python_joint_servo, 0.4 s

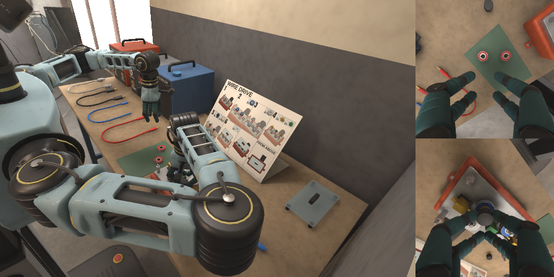R joints 98 60 -101 131 -92 77 119, 375 -161 941, 8 11 -99, -68 74 3, 18, tips 19 -17 130, 19 17 131, -19 6 127, -19 -7 127. L joints 91 45 -82 110 -87 97 -65, 437 149 1002, 0 0 -100, -64 -77 -1, 28, tips 19 22 131, 19 -22 131, -19 -21 131, -19 22 131. Torso joints 687. Base. Camera 92 -562 1456, 55 60 -58, 76 -65 6
right.servo_j([1.704, 1.050, -1.763, 2.290, -1.613, 1.341, 2.069])
right.gripper.move(0.018)
right.move_thumb(0.019, -0.017, 0.130)
right.move_index(0.019, 0.017, 0.131)
right.move_middle(-0.019, 0.006, 0.127)
right.move_ring(-0.019, -0.007, 0.127)
left.servo_j([1.585, 0.790, -1.439, 1.920, -1.518, 1.701, -1.132])
left.gripper.move(0.028)
left.move_thumb(0.019, 0.022, 0.131)
left.move_index(0.019, -0.022, 0.131)
left.move_middle(-0.019, -0.021, 0.131)
left.move_ring(-0.019, 0.022, 0.131)
torso.move(0.687)
base.move(0.000, 0.000, 0.000)

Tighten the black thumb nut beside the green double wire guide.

right.servo_j([1.720, 1.032, -1.770, 2.287, -1.653, 1.363, 2.486])
right.gripper.move(0.003)
right.move_thumb(0.019, -0.007, 0.127)
right.move_index(0.016, 0.001, 0.124)
right.move_middle(-0.019, 0.003, 0.125)
right.move_ring(-0.019, -0.003, 0.125)
left.servo_j([1.588, 0.786, -1.436, 1.908, -1.514, 1.705, -1.139])
left.move_index(0.019, -0.023, 0.131)
left.move_middle(-0.019, -0.021, 0.130)
left.move_ring(-0.019, 0.021, 0.131)
torso.move(0.684)
